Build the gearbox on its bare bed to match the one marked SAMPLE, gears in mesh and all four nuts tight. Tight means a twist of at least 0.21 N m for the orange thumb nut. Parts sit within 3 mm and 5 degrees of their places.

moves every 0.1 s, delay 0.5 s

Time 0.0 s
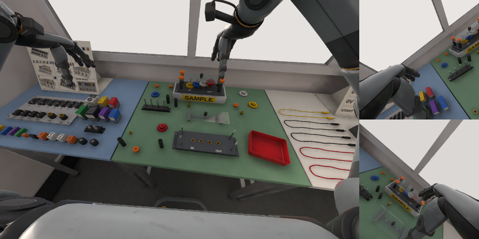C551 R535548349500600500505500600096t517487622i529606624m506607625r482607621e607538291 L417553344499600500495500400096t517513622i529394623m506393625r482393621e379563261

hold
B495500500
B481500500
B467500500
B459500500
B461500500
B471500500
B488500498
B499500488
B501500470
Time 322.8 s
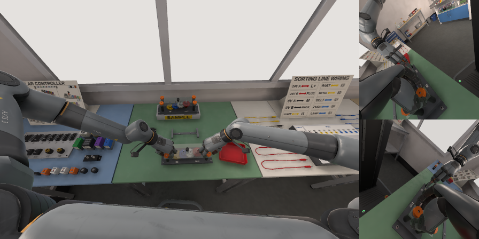C551 R541649314501600501404501473032t517522624i526571625m506571624r487540566e621561270 L485649309500600500402500521020t517473623i525435625m506437624r487458557e403538300

R500499499500468499500t499505500i500495500m500495500 L500500500500533501500t500498500i500502500m500501500
R500499499500492499500t499501499i500499500m500501500 L500500500500508501500t500501500i500499500m500499500
R499500499500521499500t500506498i500498499m500499499r500500499 L500500500500479500500t500502500i500499500m500499500
R499500500500544500500t501510498i500496499m500498499r500500497 L500500500500456500500t500502500i500499500m500498500
R500499500500553500500t502512497i500495499m500496499e529493473 L500500500500447499500t500502500i500498500m500498500
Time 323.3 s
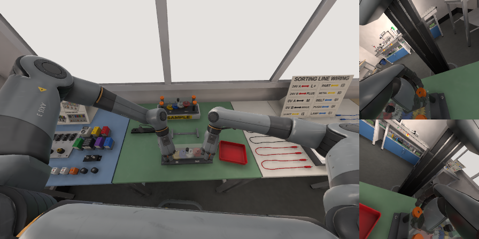C551 R540649314499600500483500401025t517526624i525567625m506568624r487540566e603567290 L484650309501600500477500597020t517473623i525435625m506437624r486458556e428540313

R500499499500555500500r500500497 L500500499501445499500t500504500i500496500m500496500
R500499499500555500500t503511497i499493498m500496499r500500497 L500499499501445499500t500503500i500496500
R500499499500555501500r500500497 L499499499500445499500i500496500r500501502
R500500499500553501500r500500497e523484466 L499500499500447499500i500498500m500498500r500501505
R500500499501550500500r500500497 L499500499501450499500i500500499r500500506
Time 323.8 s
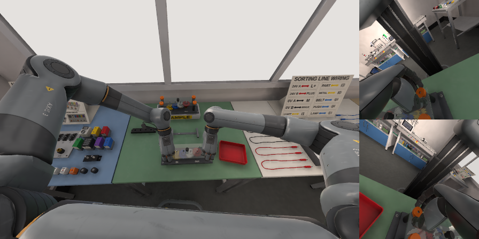C551 R540649314500600501459501409021t516528624i525566625m506565624r487540565e610566284 L484650309500600500454500589025t517475624i525433625m506434624r486458556e418540309

R500500500501546500500e515493469 L500500499501454499500r500501505
R499499499501541501500e511513463 L500500499500458499500t499500500r500501505
R499499499501539501500r500501498e507528458 L501500500501460499500t499497500i500502500m500501500r500501505
R499500499501541501500 L500500500501460500500t500495500i500504500m500504500
R498499499501542500500 L500500499501459500500t500495500
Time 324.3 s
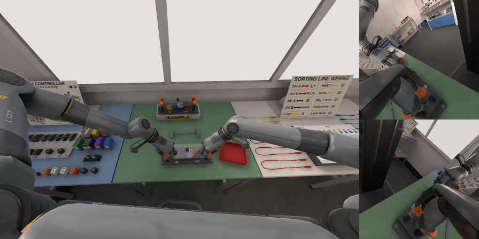C551 R541649314501600500403501477020t517528623i525566625m506564624r487540561e621562270 L484650309499600499401499517032t517478624i526428625m506430624r487458558e402539299

R499499500501536500500t501507498i500496499m500498499 L500500499501465500500t500495500i500504500m500504500
R499499501501520501500t501501500i500499500m500499500r500500501 L500500499501480500500t500501500i500504501m500504501
R499499500501499500500t500499500i500501500m500501500 L501500499501500500500m500504501
R499500500500477500500t501499500i500502500m500502500 L501500500500522500500t501497499i500500499m500499500r500500499
R499500500500463500500t500498500i500503500m500503500 L500500500500537500500t501492498i500501498m500500498r500500497e492485492
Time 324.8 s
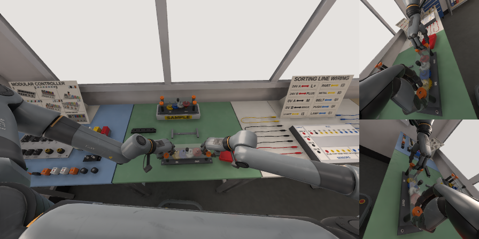C551 R540649314500600499416501554020t517528623i525566625m506564624r487541557e626569250 L485649309500600499420499440029t517476624i526430624m506431624r487459566e397543294

R500500501500460500500t500498500i500503500m500503500 L500500500500541500500t501488497i500503498m500502498
R501499501500460500500t500497500i500503500m500503500e497472537 L500500501500541500500r500500497
R501499501500460500500 L500499501499541500500t500491498r500500497
R501500500499457500500m500502500r500499503 L501499501499544501500i500504499r500500497
R500499500499452501500r500499505 L502499501500548501500m500503499r500500497
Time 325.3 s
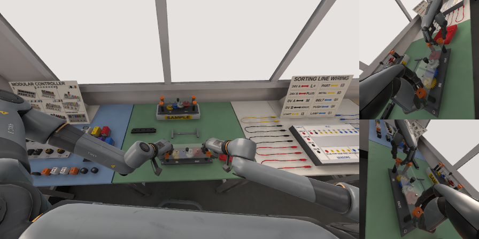C551 R540649314500600500426500567024t516526624i525567625m506566624r487541558e626574246 L485649309500600500432500426024t517475624i525434625m506436625r487459567e396547294

R499498500499448501500r500499506 L501499501500551501500r500500497e527496521
R499499500499445500500m500501500r500500505 L501499500499554501500
R499499500499444500500r500500504 L501499500499555501500r500499497
R499500499499444500500t500501500i500499500m500500501 L502499500499556501500
R500500499499445499500t500505500i500495500m500496500e467506535 L502499500500556501500
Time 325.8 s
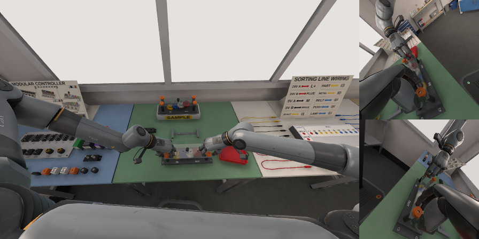C551 R541649314501600501400501497031t517523624i526570625m506569624r487541559e624562265 L485650309500600500400500496021t518472623i525434624m506435624r487459562e400539297

R500500499500445499500 L501499499500555501500r500499499
R500499500500461499500t500505500i500495500m500495500 L501499499500539501500t500497500i500502500m500501500
Rt500501500i500499500m500495500 L501499499500517501500t500501500i500499500m500499500r500500501
R500499499500497499500i500499500m500501500 Lt500501500r500501501
Rt500504499i500497499m500500499r500500499 Lt500502500i500498500m500498500
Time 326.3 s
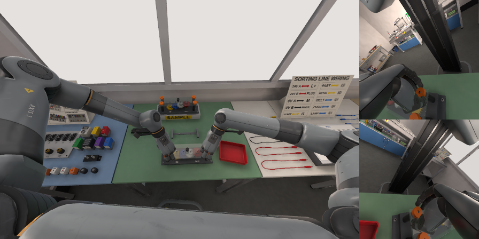C551 R540649314499600501450500414032t517523624i526570625m506571624r487540566e611568282 L484650309500600500443500582020t518472623i525434624m506435624r487458558e417539308

Rt501507498i500496499m500499499r500500497 L500500500t500502500i500497500m500497500
Rt500505499i500497499m500499500 Li500498500
Ri500497499m500498500r500500497 Lt500502500m500497500r500500501
Rt500505499i500496499r500500497 Lt499502500i500499500r500501504
Rt501506498m500498499r500500497 L500500499m500498500r500501505
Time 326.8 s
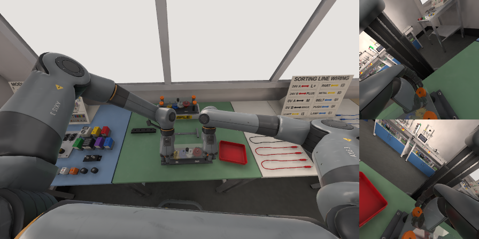C551 R540649314500600500502500400023t517526624i525567625m506565625r487540566e602569291 L484650309500600500496500600023t518474623i525433624m506434624r487458558e431539314

R499499499t501507498r500500497 L500500499i500499501r500501506
L500500499t500501500i500499501r500500505
Rr500501498 Lt500501500
Rr500501498 Lm500499501
Lr500500501
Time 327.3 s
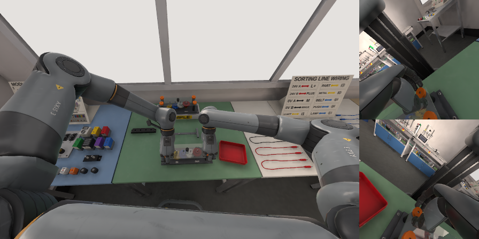C551 R540649314500600500502500400022t517527623i525566624m506565624r487540563e602569291 L484650309500600500496500600029t518476623i526431624m506431624r487459559e431539314

R499499499500507500500t501509498i500495499m500498499r500501499 L499500499500494500500
R500499499500527500500t501510498m500497499r500501499 L500500499500473500500
R500499499500546500500e525496478 L500500499500454499500e462499487
R499499499500554500500r500501499 L499499500500446499500
R499499499500555500500 L499499500500444499500
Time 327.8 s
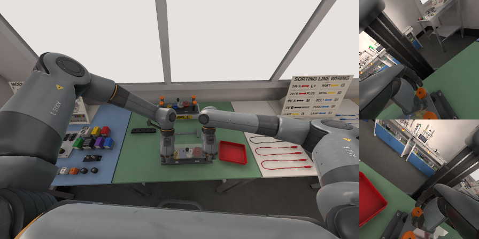C551 R540649314500600500502500400021t517527623i525565624m506565624r487541558e602569291 L484650309500600500496500600032t517477623i526429625m506429624r487460566e431539313

R500499499500555500500e529489464 L499499499500444499500
R500499499501554500500 L499499499501445499500
R500500500501552500500 L499500500501448499500
R500500500501549500500 L499500500501451499500
R500500500501544501500 L499500499501455499500
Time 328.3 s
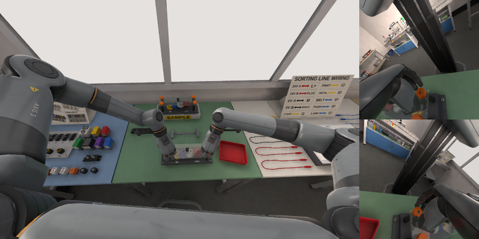C551 R540648314501600500438500422021t517527623i525565625m506564624r487542557e611568282 L484649309499600500433500575032t517477623i526429625m506428625r487460567e417539309

R500500500501541501500e510508466 L500500500501459499500
R500500500501540500500 L500500500501460499500t500497500i500504500m500504500
R499499499501540500500 L500500500501459499500t500495500i499506500m500506500
R499499499501541500500 L500500500501458500500i499506500
R499499500501533500500t501505499i500497499m500498499 L500499499501467500500t500496500i500503499m500506499e504518504
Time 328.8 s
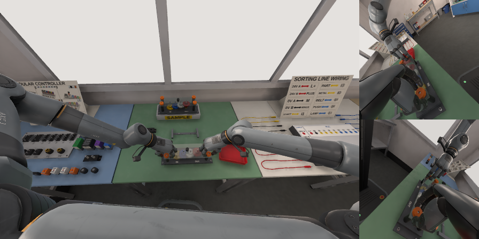C551 R541649314501600500400501508021t516528623i525565625m506564624r486543557e624562265 L485650309499600500401499486032t517477623i526429625m506428625r487460567e400539297

R500499501502517500500t501500500i500501500m500499500 L500499499501485500500t501500500m500501499
R499500500501495499500t501499500m500501500 L500500500500506500500t501496499i500504499m500502499r500500499
R499500500500473499500t500498500i500502500m500502500 L500500501500526500500t501493498i499506499m500503499r500500497
R500500500500461500500t500498500i500502500m500502500 L500500500500538500500t500494498
R501500501500460500500t500497500i500503500m500503500 L500500500500541500500t500493498r500500497
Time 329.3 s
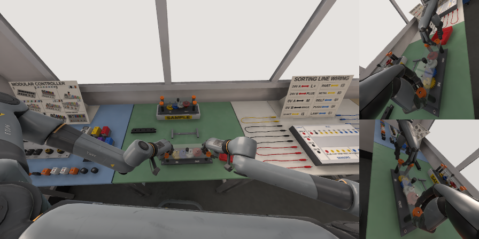C551 R540649314500600499432501573021t516528623i525565625m506565624r486543557e626574246 L485649309500600499438499422024t517474624i525434625m506434625r487460567e395548293

R502500502500461500500t500497500i500503500 L500499500500540500500t500492499m500503499r500500497
R502499501500461500500e493485531 L500499500499539501500t500491498i500506499r500500497
R501499500500458500500i500502500m500501500r500499504 L500499500499542501500r500500497
R499499499499453500500m500501500r500498506 L501499500499546500500r500500497e520494517
R498499500499449500500m500501500r500498507 L501500499499550500500
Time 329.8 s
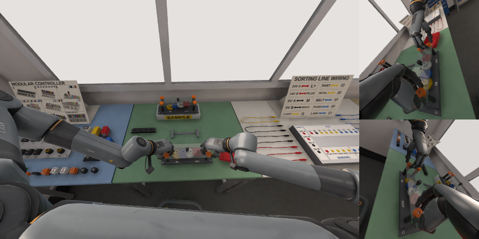C551 R540648314500600500412500547026t516525623i525568625m506567624r486543557e627568251 L485649309500600500415500447021t517473623i525435625m506436624r487460564e395545293

R498499500499446500500m500501500r500499505 L500500501500553501500t498491498r500499498
R500500500499444500500t501500500r500500504 L501500501500555501500
R501500500499444500500t501501500i500499500r500500503e469509537 L501499500500556501500
R500499500499444500500t500505500i500495500m500496500 L501500499500556501500t497492498r500499498
R499499500500444499500t500505500 L502499500500555501500t497492498i500504498r500499499
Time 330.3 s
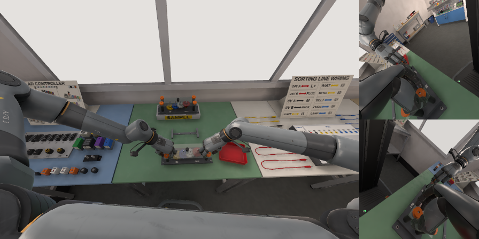C551 R541648314501600501405501470031t516523623i526571625m506570624r487541561e622562268 L485649309500600500403500525020t519473623i525436625m506436624r487460559e402539299

R500500499500460499500i500495500 L501500500500539502500t499497499i500502499m500501499e538498512
Rt500499500i500495500m500496500 Lt501500500i500499500m500499500r500501501
R501500499500512499500i500499500m500496501 L502500499500487500500t500502500
R500500499500538499500t500503499i500498499m500501500 L501500499500461500500t500502500i500498500m500499500
R499500500500552499500t501509498i500498499m500500499r500500498e527496475 L500500499500448499500t499502500i500498500m500498500
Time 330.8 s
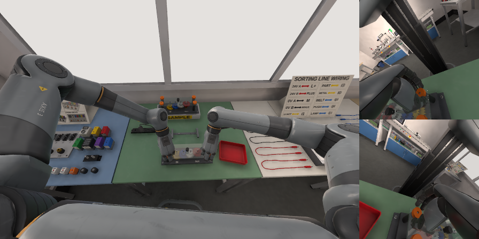C551 R540648314499600500477500403027t517525623i525569625m506569624r487540567e608568286 L484650309501600500471500596020t519473623i525436625m506436624r487458557e422539310

R500500500500555500500t501512497i500495498m500498498r500500497 L500500500500445499500t500503500i500496500m500496500
R500499499500555501500t502510498 L500499499500445499500m500496500
R500499499500555501500i499494498r500500497e528488464 L500499499500445499500t499501500i500496500m500497500r500500504
R500499499500553500500r500500497 L499500499501447499500m500498500r500501506
R500500499500551500500 L499500499501450499500t498500500
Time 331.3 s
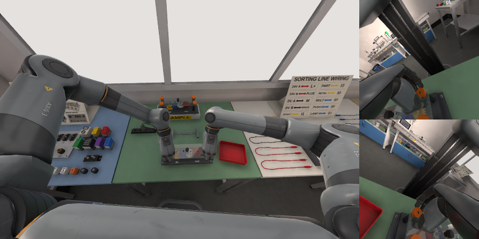C551 R540649314500600501465501406023t516526623i525565625m506565624r487540567e606569287 L484650309499600500458500591024t519475623i525434625m506434624r487459558e424540311

R500500500501547500500r500500497 L499499500501453499500r500500505
R500499499501543501500e512503466 L499500500501457499500
R500499499501540501500 L500500499501459499500i500501500
R499500499501540501500r500501497 L501500499501459500500r500500501
R498500499501542500500 L500500499501459500500
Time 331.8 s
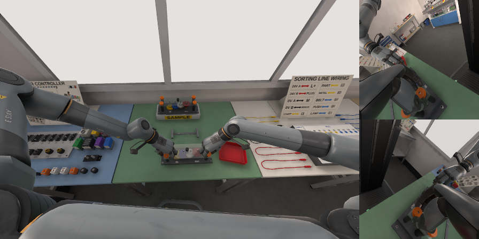C551 R540649314501600500402501480021t516528623i525565624m506565624r487540562e621563270 L485650309499600500401499513031t518477623i526429625m506430624r487460562e403539300

R499499499501540500500t503507499i500496500r500500499 L500500499501461500500
R500499501502526500500t501502500i500499500m500499500r500499501 L500499500501476500500
R501499502501510500500t500499500i500502500m500499500r500499502 L501500500501492500500
R501500502t500499500i500503500m500500499 L501500501
Rt500499500i500503500m500501500
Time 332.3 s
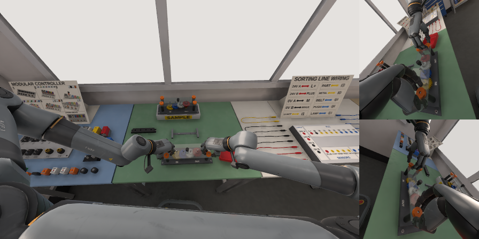C551 R540649314500600499417501556020t515528623i525565624m506565624r487541558e627567252 L485649309500600499422499437032t517477623i526429625m506429624r487459566e396543294

Rt500498500i500503500m500503500
hold
hold
R499500499500481500500t501499500i500501500m500502500r500500503 Lt500498500i500504500m500502500
R499501499500462500500t501499500i500501500r500500505 L501501500t500495500i499506500m500505500
